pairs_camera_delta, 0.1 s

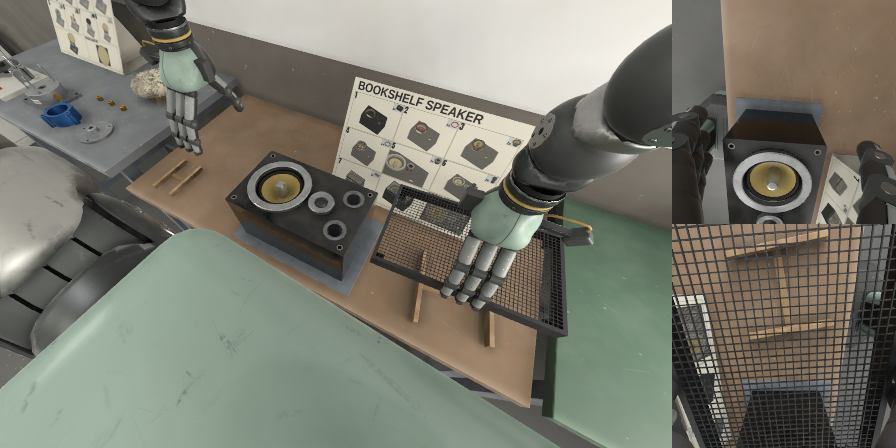R 230 44 423, 0 53 85, -40 78 -48, 126, tips 0 -96 131, 23 94 134, 0 94 134, -23 94 134. L -259 -214 516, 0 53 85, 47 -75 47, 126, tips 0 76 145, 23 -74 147, 0 -74 147, -23 -74 146. Base. Camera 590, 0 -52 -85

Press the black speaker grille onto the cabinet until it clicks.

R: position x=-27 y=-12 z=+6 rotation rx=+0.4 ry=+0.1 rz=+1.1 thumb thumb_x=+0 thumb_y=+18 thumb_z=+10 index index_x=+0 index_y=-9 index_z=+6 middle middle_x=+0 middle_y=-10 middle_z=+6 ring ring_x=+0 ring_y=-12 ring_z=+7 | L: position x=+0 y=+0 z=+0 thumb thumb_x=+0 thumb_y=+0 thumb_z=+0 index index_x=+0 index_y=-1 index_z=+0 middle middle_x=+0 middle_y=+0 middle_z=+0 ring ring_x=+0 ring_y=+0 ring_z=+0 | base forward=+0 left=+0 turn_left=+0.0
